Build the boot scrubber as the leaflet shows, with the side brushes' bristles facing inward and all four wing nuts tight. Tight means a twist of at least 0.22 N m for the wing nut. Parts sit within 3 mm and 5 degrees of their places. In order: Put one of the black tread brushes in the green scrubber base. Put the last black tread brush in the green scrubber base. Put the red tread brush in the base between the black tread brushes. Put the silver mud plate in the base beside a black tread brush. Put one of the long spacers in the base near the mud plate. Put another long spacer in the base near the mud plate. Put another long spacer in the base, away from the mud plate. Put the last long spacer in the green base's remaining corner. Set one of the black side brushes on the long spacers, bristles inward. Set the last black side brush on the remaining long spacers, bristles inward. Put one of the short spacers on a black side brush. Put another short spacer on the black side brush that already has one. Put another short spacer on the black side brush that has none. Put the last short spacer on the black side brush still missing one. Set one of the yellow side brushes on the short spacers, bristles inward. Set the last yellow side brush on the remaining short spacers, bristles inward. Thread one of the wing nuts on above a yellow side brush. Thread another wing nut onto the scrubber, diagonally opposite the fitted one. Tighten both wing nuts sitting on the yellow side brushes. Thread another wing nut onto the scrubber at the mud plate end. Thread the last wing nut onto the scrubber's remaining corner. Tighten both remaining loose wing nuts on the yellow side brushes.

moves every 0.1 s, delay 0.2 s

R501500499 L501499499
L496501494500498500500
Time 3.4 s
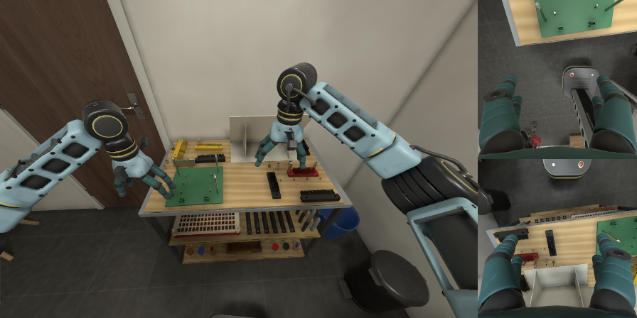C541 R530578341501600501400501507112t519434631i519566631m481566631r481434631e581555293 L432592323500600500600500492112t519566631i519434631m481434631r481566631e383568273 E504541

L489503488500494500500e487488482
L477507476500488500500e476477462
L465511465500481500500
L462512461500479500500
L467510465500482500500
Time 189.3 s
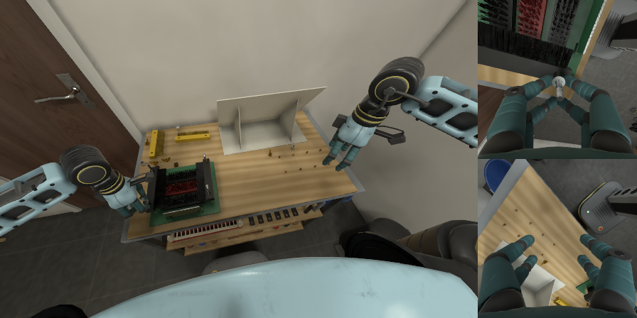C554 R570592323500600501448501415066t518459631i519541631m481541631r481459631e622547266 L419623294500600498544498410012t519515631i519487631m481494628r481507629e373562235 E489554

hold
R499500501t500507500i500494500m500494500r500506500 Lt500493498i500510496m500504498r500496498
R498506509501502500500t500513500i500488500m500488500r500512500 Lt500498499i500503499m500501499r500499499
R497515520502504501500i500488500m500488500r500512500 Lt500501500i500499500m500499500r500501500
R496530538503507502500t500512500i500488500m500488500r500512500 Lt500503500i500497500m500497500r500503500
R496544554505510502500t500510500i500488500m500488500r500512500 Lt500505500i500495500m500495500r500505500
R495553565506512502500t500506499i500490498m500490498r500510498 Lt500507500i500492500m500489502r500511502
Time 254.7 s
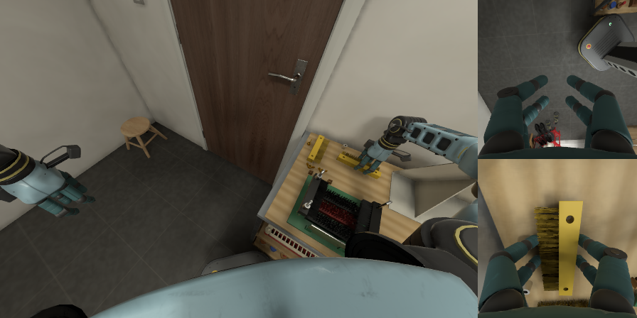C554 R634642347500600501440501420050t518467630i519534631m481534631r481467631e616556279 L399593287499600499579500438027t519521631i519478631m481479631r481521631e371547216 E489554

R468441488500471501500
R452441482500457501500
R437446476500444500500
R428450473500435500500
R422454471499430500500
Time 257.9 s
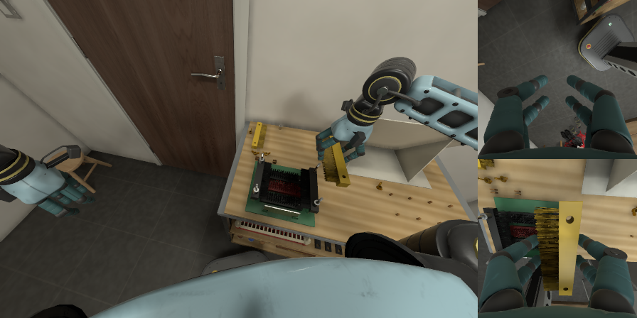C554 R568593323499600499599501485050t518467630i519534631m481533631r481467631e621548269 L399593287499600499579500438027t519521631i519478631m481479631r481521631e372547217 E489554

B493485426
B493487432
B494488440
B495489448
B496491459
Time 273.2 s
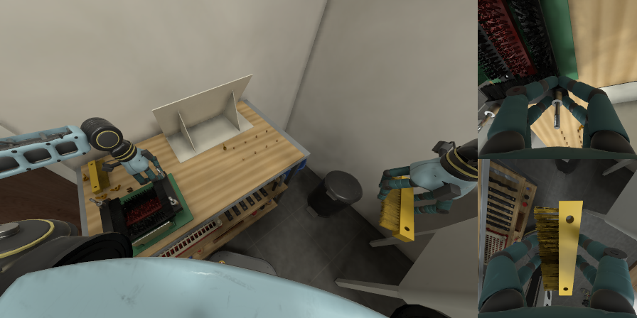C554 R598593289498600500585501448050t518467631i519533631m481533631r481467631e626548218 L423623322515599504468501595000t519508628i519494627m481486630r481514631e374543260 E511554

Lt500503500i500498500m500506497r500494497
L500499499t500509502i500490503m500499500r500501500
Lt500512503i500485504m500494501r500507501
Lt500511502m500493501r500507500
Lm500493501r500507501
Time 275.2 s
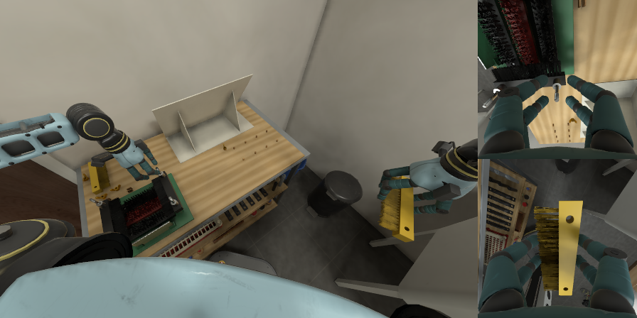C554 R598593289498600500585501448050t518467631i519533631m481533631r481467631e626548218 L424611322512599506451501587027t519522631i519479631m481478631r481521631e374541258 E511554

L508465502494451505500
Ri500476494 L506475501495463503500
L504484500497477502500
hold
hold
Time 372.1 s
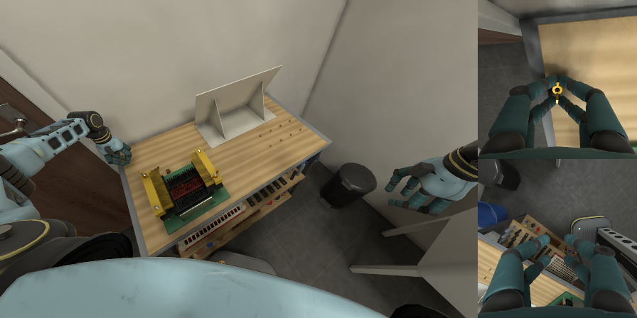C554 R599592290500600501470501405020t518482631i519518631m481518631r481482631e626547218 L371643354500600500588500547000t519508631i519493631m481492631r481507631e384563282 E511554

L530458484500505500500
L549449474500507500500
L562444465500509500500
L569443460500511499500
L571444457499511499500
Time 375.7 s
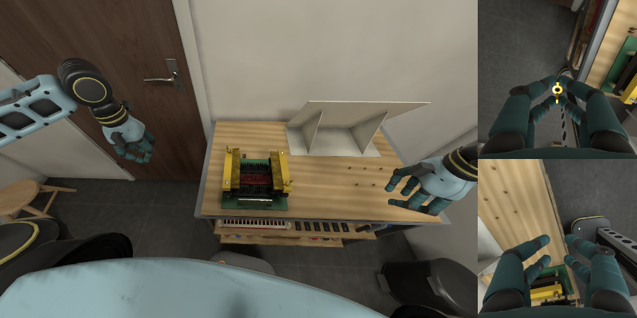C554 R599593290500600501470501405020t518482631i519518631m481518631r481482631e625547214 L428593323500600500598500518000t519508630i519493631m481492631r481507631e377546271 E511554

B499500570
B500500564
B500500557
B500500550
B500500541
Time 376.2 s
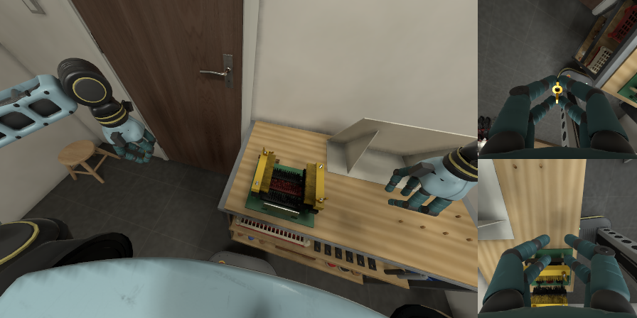C554 R599592290500600501470501405020t518482631i519518631m481518631r481482631e626547215 L428593323500600500598500517000t519508630i519493631m481492631r481507631e376546270 E511554

B500500532
B500500522
B500500512
hold
hold
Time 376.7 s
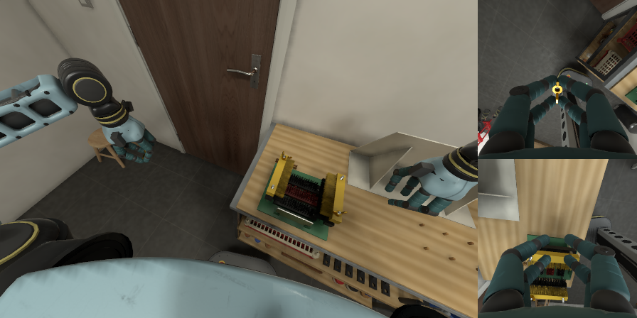C554 R599592290500600501470501405020t518482631i519518631m481518631r481482631e626547217 L428593323500600500598500517000t519508630i519493631m481492631r481507631e376546268 E511554

L500499499
hold
hold
R493503508t500502499i500497499m500497499r500504499 L510501496500503500500
R486508518t500505498i500492497m500492497r500509497 L524502494500506500500
R474515536t500502499i500497499m500497499r500503499 L545504491500512500500
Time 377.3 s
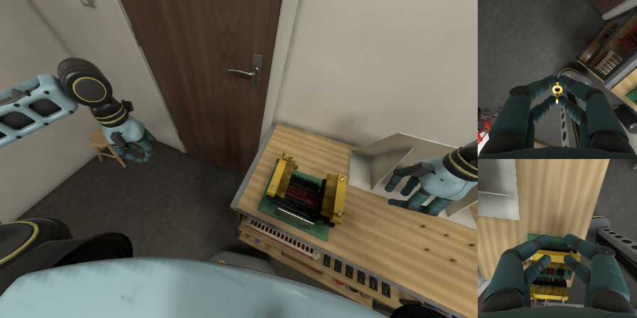C554 R599593290500600501470501405020t518482631i519518631m481518631r481482631e626547218 L428593323500600500598500517000t519508630i519493631m481492631r481507631e375547267 E511554

R464521550t500504499i500493498m500493498r500507498 L564506489500517500500
R456526560t500500502i500502502m500502502r500498502 L578507486500521500500
R452529564501501500500t500501500i500498500m500498500r500503499 L586508483500522500500
R451529566501501500500t500499502i500503502m500503502r500496502 L588509480500523499500e556533567
R451529567t500499501 L588510477500523499500e561516563
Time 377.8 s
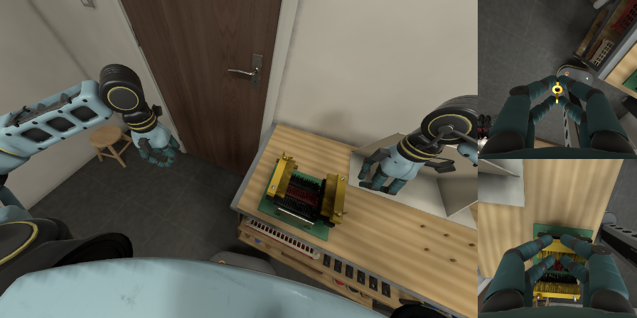C554 R588599306500600500470500405011t518486630i519513630m481512630r481488630e625552235 L448595319500600500600500499000t519508630i519493631m481492631r481507631e381555280 E511554

R451529568t500499501r500497501 L588509477500523499500e566505558
R450530570 L588508478500524499500e572494553
R450530571m500501500 L588507478500524499500e580493546
R451531570502501500500 L588507477500524499500e585496537
R453533566 L589508477501523499500e588497528
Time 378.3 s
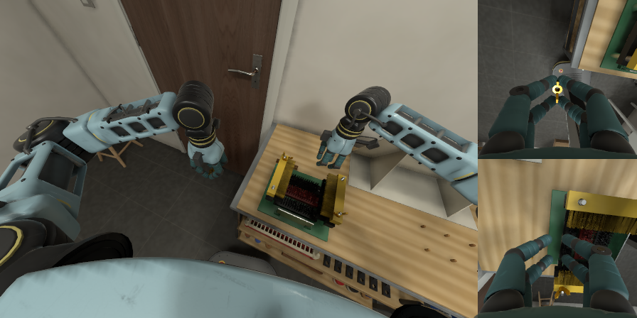C554 R570611332499600499469499405013t518485631i519514631m481514631r481485631e612560264 L482599311499600500595500469000t519508630i519493631m481492631r481507631e405562305 E511554

R456535560 L588509478501523499500e588499518
R465538545 L579511481501520499500e580502508
R476538530 L566512484500517498500e564503501
R486532515 L544513489500511498500
R493523506 L525513493m500516492r500486493
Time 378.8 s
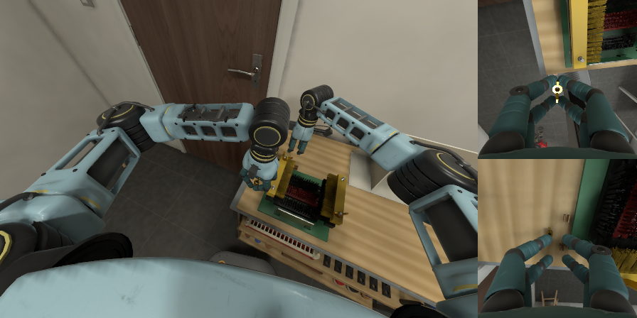C554 R554624355499600499468499405014t518485631i519515631m481515631r481485631e587564284 L514602304498600500582501442000t519508630i519493631m481492631r481507631e438561315 E511554

R497514502
hold
L500502500
hold
hold
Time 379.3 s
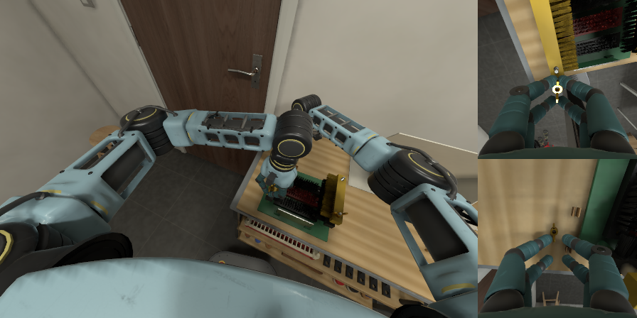C554 R551632358499600501468501405014t518485631i519515631m481515631r481485631e580568286 L523606301500600500577500436000t519508630i519493631m481492631r481507631e449562315 E511554

hold
R501498498500491500500
R502498498500481500500
R505497498500463500500
R508496497500448500500
R510495497500437500500
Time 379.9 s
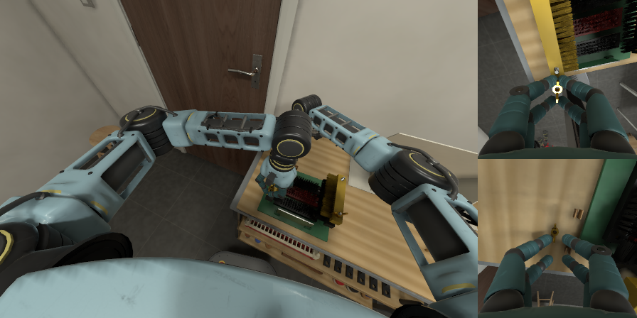C554 R552632358499600501478501402014t518485631i519515631m481515631r481485631e580568286 L523606302500600500577500437000t519508630i519493631m481492631r481507631e448563315 E511554

R511495497500432500500
R511496497500429500500
R511496497500428500500
R511496497500427500500
R510495497501427500500
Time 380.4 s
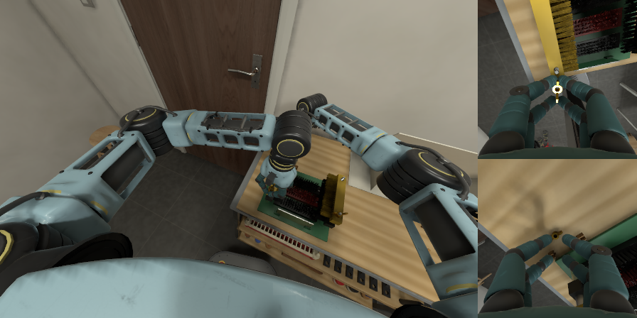C554 R555631357499600500558501418014t518485631i519515631m481515631r481485631e583566286 L523606302500600500577500437000t519508630i519493631m481492631r481507631e448563315 E511554

R510495497500428500500
R510495496500428500500
R511496496500428500500
R511496496500427500500
R511496496500428500500
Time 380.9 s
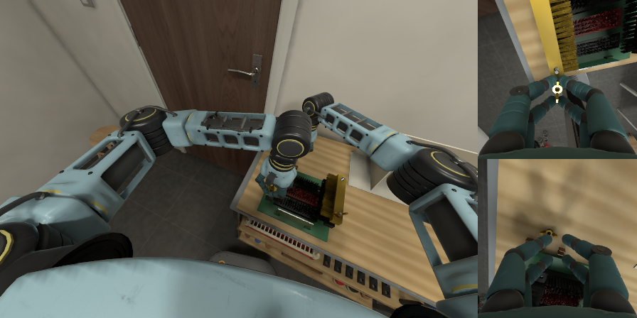C554 R559629355499600499600501500014t518485631i519515631m481515631r481485631e587564285 L523606302500600500577500437000t519508630i519493631m481492631r481507631e448563315 E511554

R510497496500429500500
R510500496500435500500
R508504496500443500500
R506507497500458500500
R504509498500473500500
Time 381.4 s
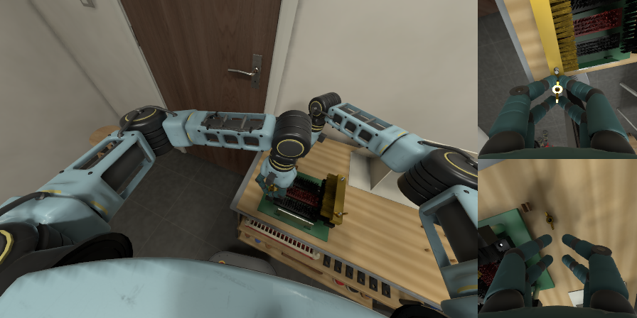C554 R564629354500600499560501580014t518485631i519515631m481515631r481485631e590563283 L523606302500600500577500437000t519508630i519493631m481492631r481507631e448563315 E511554

R502507499500486500500
hold
hold
R499499499500499500500
hold
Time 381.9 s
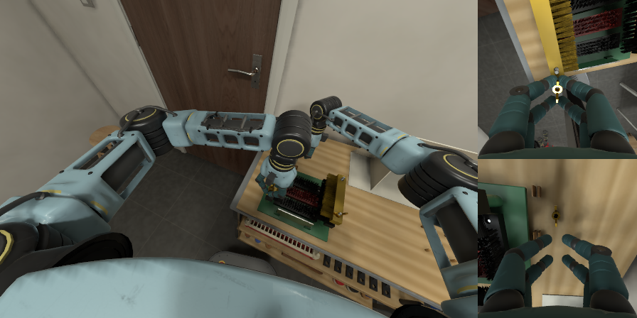C554 R566632354500600499533501594014t518485631i519515631m481515631r481485631e591563283 L523606302500600500577500437000t519508630i519493631m481492631r481507631e448563315 E511554

hold
R494502500
R488506502
R481510504
R476513506
R475515506
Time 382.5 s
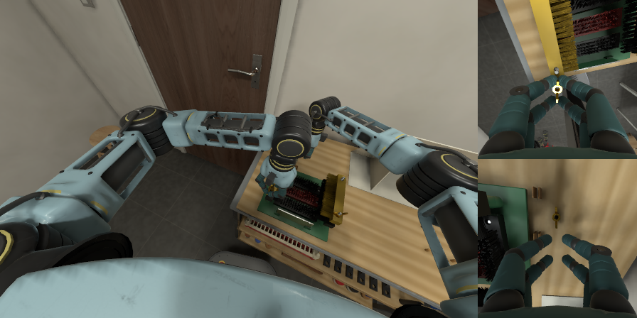C554 R565632354500600499533501595014t518485631i519515631m481515631r481485631e590564283 L523606302500600500577500437000t519508631i519493631m481492631r481507631e448563315 E511554

R476517505
R482519503
R488519501
R494516500
R498512500 L500500499
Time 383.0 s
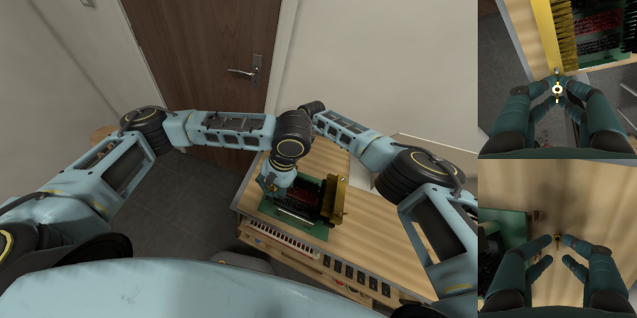C554 R556638356500600499533501595014t518485631i519515631m481515631r481485631e581567286 L523606302500600500577500437000t519508630i519493631m481492631r481507631e448563315 E511554

R499507500
hold
hold
hold
hold
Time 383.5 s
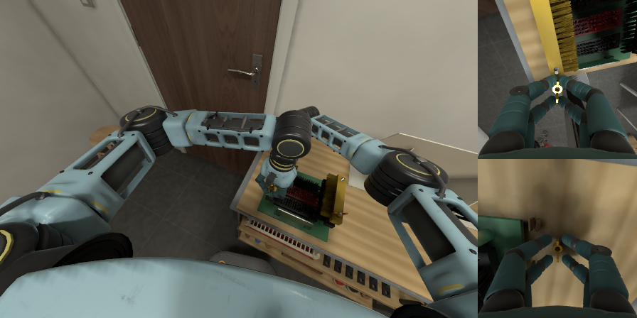C554 R555643357500600499533501595014t518485631i519515631m481515631r481485631e578569287 L523607302500600500577500437000t519508630i519493631m481492631r481507631e448563315 E511554

hold
hold
hold
R499498498
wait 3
Rt500506500i500495500m500495500r500505500
hold
Rt500506500i500495500m500495500
Rt500506500i500495500m500495500r500505500
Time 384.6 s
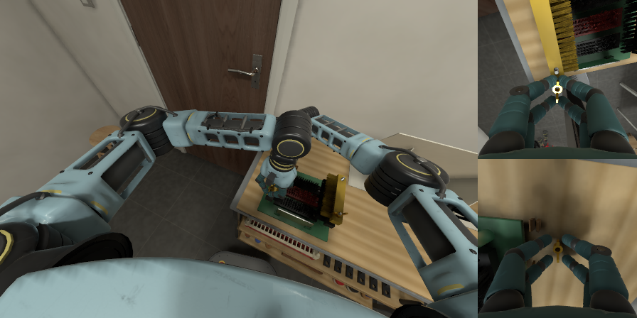C554 R555643357500600499533501595012t518486631i519514631m481515631r481486631e578569287 L523607302500600500577500437000t519508630i519493631m481492631r481507631e448563315 E511554

Rt500506500i500495500m500495500r500505500
Rt500501500i500499500m500495500r500505500
Rt500503498i500496498m500497499r500503499
Rt500507496i500489494m500491495r500509495
R500498499t500511494i500483492m500485492r500514492
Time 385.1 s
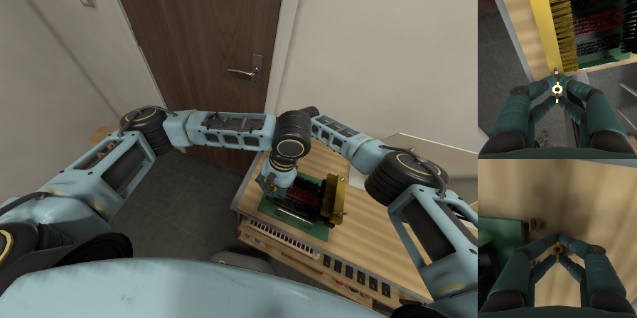C554 R555643357500600499533501595001t518493632i519510632m481509632r481491632e578569287 L523607302500600500577500437000t519508631i519493631m481492631r481507631e448563315 E511554

R500490499t500511494i500483491m500484491r500516491
R502479497t500511495i500483492m500485492r500515492
R509462488500498500500
R519448475500496500500
R532444459500493500500
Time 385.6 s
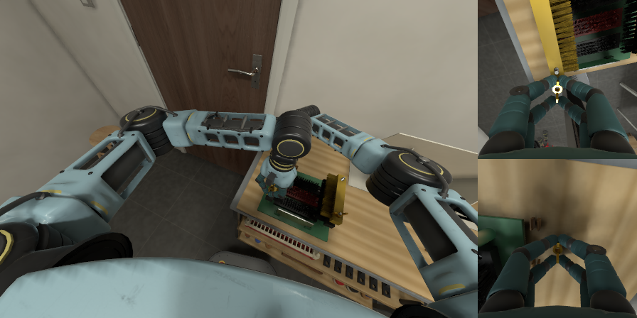C554 R555641357500600499533501595000t518494630i519508631m481507631r481493630e579568287 L523607302500600500577500437000t519508630i519493631m481492631r481507631e448563315 E511554

R543446446499491500500
R550450437499489500500
R554453433498489500500
R555455431498488500500
R555458431498488499500
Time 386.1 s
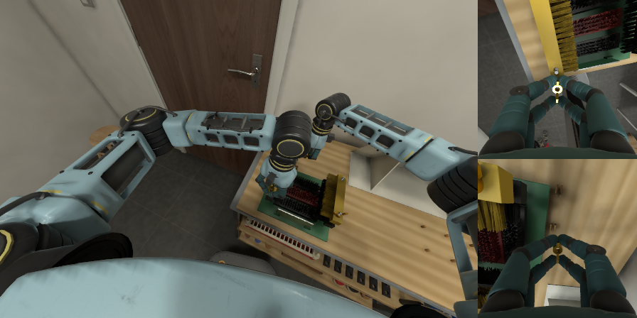C554 R566622343500600501524499597000t518494631i519508631m481507631r481493630e602559275 L523607302500600500577500437000t519508631i519493631m481492631r481507631e448563315 E511554

R549464436498489499500
R542471445498491499500
R528484461498494500500
R516496477
R507502489498498500500
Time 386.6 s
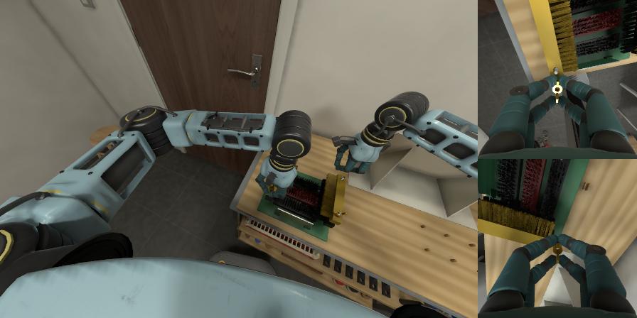C554 R586607319501600501510499600000t518494631i519508631m481507631r481493630e620553250 L523607302500600500577500437000t519508630i519493631m481492631r481507631e448563315 E511554

hold
hold
hold
hold
hold
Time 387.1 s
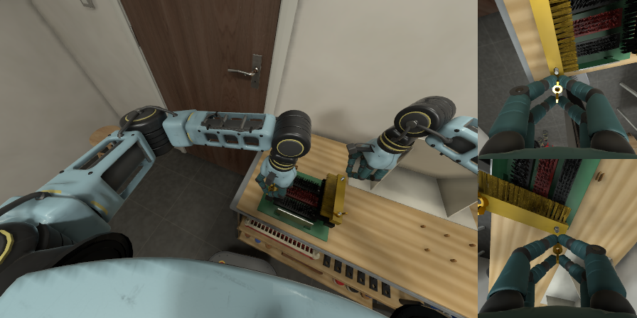C554 R591606314501600499507501600000t518494631i519508631m481507631r481493630e622552244 L523607302500600500577500437000t519508631i519493631m481492631r481507631e448563315 E511554

hold
hold
R498499500
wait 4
L500499500
Rt500509496m500485492 L501499502
L502499504
L503499506
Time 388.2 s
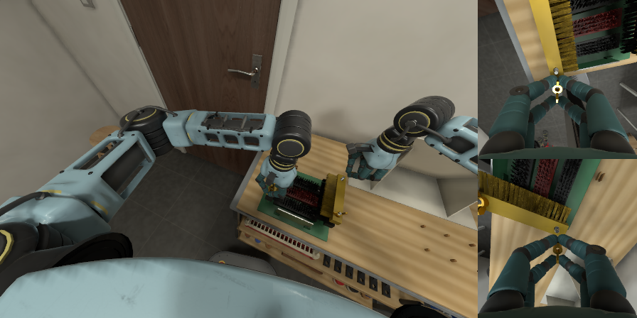C554 R591606314501600499507501600000t518494631i519508631m481507631r481493630e622552245 L523607302500600500577500437000t519508630i519493631m481492631r481507631e448563315 E511554

L503500506
L503500506
L503500506
L503500506
L503500506501500499500
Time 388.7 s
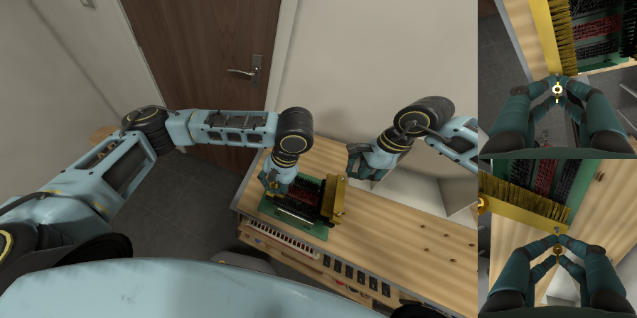C554 R591606314501600499507501600000t518494631i519508631m481507631r481493630e622552245 L524607304500600500577500437000t519508631i519493631m481492631r481507631e449562315 E511554

L502502504
L501504502
L499506500
L499507499
L499507499
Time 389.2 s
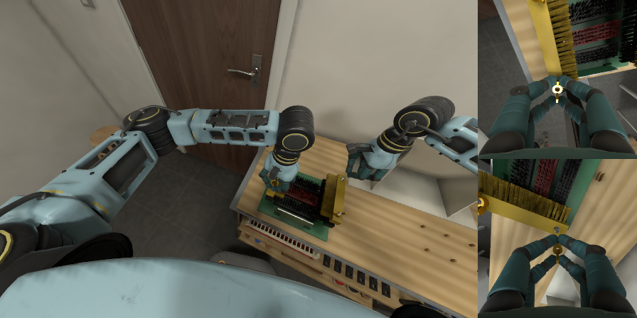C554 R591606314501600499507501600000t518494631i519508631m481507631r481493630e622552245 L526607306501600500577500436000t519508630i519493631m481492631r481507631e450562315 E511554

L499507499
L499507499
L499508499
L499507499
hold
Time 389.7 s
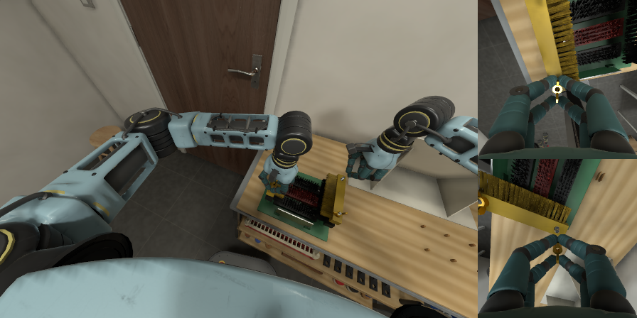C554 R591606314501600499507501600000t518494631i519508631m481507631r481493630e622552245 L526610306501600501577500436000t519508630i519493631m481492631r481507631e450564315 E511554

hold
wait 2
R499500499
R497500499
R494500499
R492500499
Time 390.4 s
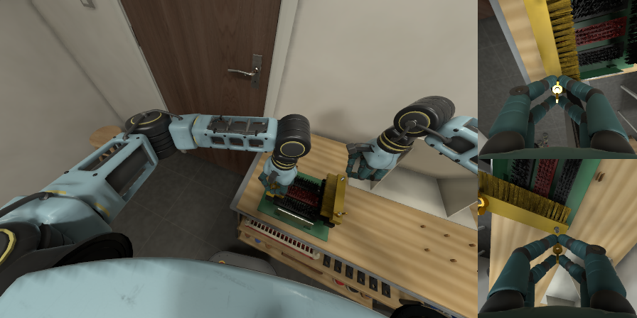C554 R591606314501600499507501600000t518494631i519508631m481507631r481493630e622552245 L526612306500600500577500436000t519508631i519493631m481492631r481507631e450565314 E511554

R491500499500500501500
R490499499
R490499500
R491499500
R491500500
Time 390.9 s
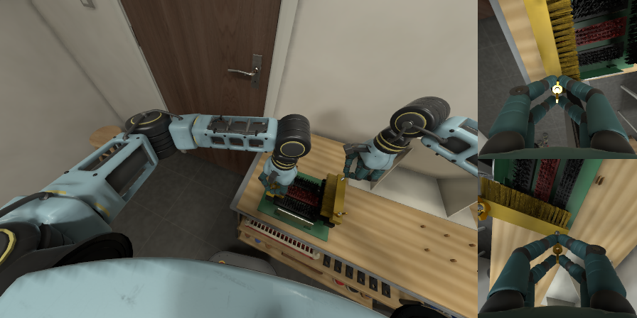C554 R589606314500600499507501600000t518494631i519508631m481507631r481493630e622552245 L526612306500600500577500436000t519508631i519493631m481492631r481507631e450565314 E511554

R491500499501500501500
R491500499 Lm500517491
R493501499
R496504499
R498506499
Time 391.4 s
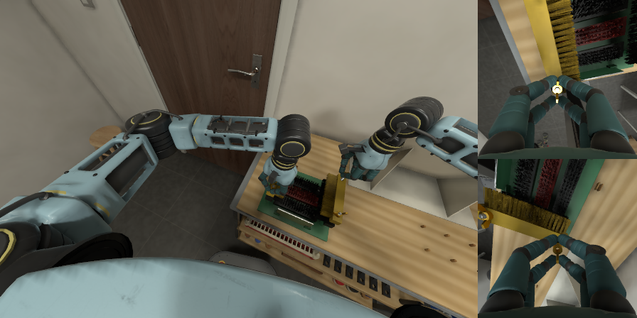C554 R585606314499600499507501600000t518494631i519508631m481507631r481493630e622553246 L526612306500600500577500436000t519508631i519493631m481492631r481507631e450565314 E511554

R499507499
R499507499
R498507499
R498507499
R498507499
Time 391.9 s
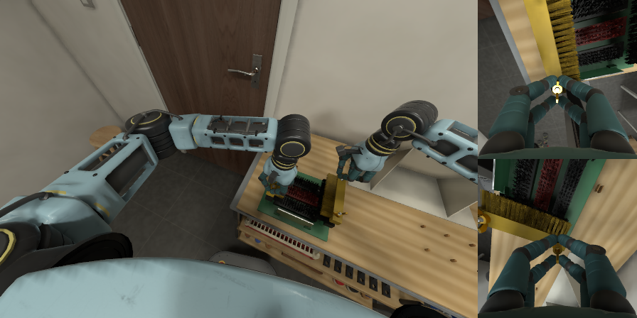C554 R585609314499600500507500600000t518494631i519508631m481507631r481493630e622553247 L526612306500600501577500436000t519508631i519493631m481492631r481507631e450565314 E511554

R499507500
hold
hold
R499499499
hold
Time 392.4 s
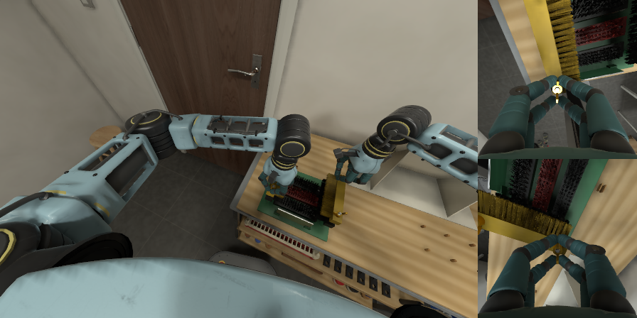C554 R584612314499600499507501600000t518494631i519507631m481507630r481493630e622554247 L526612306500600501577500436000t519508631i519493631m481492631r481507631e450565314 E511554

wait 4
R499499499500503500500t500508497i501486493 L499499499500504500500
R498499500500521500500t500505498i501489495m501489495r501511495 L499499499500522500500
R498499500500542500500i501489495m501489495r501511495 L499499499500543500500
R499499500500561500500i501490495m501489495r501511495 L499499499500562500500
R499499500500572500500t499507498i501489495m501488495r501511495 L499499500500574500500
R499499500500577500500t499508497i501487494m501486493r501513494 L499499500500580500500e499491502
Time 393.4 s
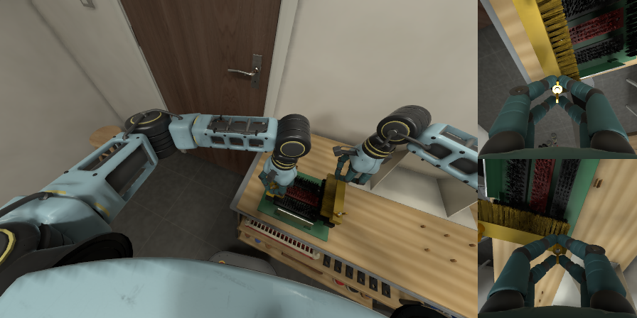C554 R584611314499600500523501597000t519494631i519507631m481508630r481493630e622554247 L526612306500600500565500424000t519508630i519493631m481492631r481507631e450564315 E511554

R499499500500580500500t499509496i501486493m501484492r501514493 L498499500500583500500
R500500500500581500500i501485492m501483491r501515492 L498499499500584500500
R500500500500581500500i501485492m501483491r501514493 L498499499500584500500e499490502
R500500499500581499500i501485492m501484492r501514493e499500503 L499499499500584500500
R500499499500581499500i501485492m501484492r501514493 L499499499500584500500
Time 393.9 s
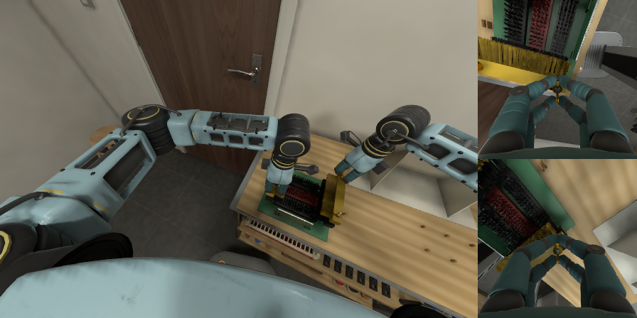C554 R584611315499600500594501535000t518494631i519507631m481508631r481493630e621555247 L525612306500600500470500405000t519508630i519493631m481493631r481507631e449561315 E511554

R499500498500581499500 L499499499500584500500
R499500498500581500500 L499499499500584500500
R499500498500581500500 L499500499500584500500
R499500498500581500500 L499500499500584500500e502492501
R498500497500581499500e499499503 L499500498500584500500
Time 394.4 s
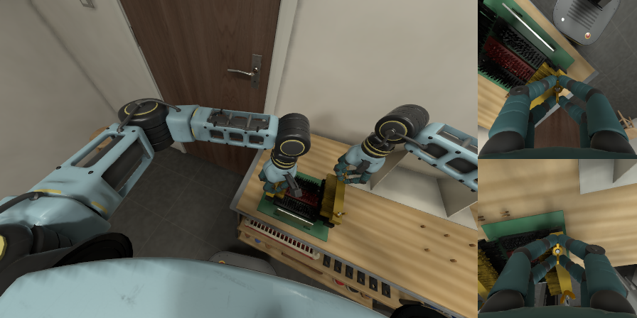C554 R584612315500600501576500435000t518494631i519507630m481508631r481493630e621555247 L525612307500600500401500484000t519508630i519493631m481493631r481507631e449558316 E511554

R497500497500581499500 L499499498500584501500
R497500497500581500500 L499499498500584501500
R496500498500581500500 L498499499500584500500
R496500498500581500500 L498499499500584500500
R496500499500581500500 L498500499500584500500m500515492
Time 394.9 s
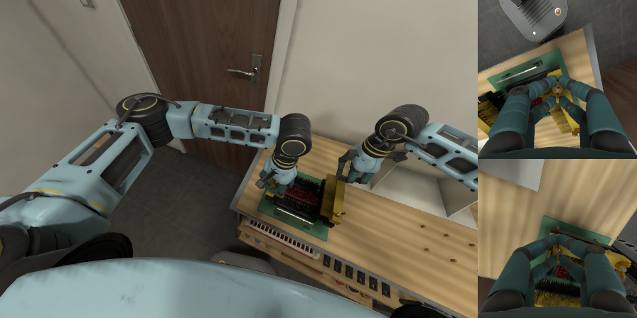C554 R585612315501600500479500402000t518494631i519507630m481508631r481493630e621556248 L526612307500600500442500581000t519508630i519493631m481493630r481508631e450555316 E511554

R496500499500581500500i501486493m501483492r501514493 L498500499501584500500
R496500500500580500500 L498500499501583500500e502495500
R496499500500578500500 L498500499500581500500
R496499500500572500500 L498500499500574500500
R496499501500553500500 L498500500500554500500
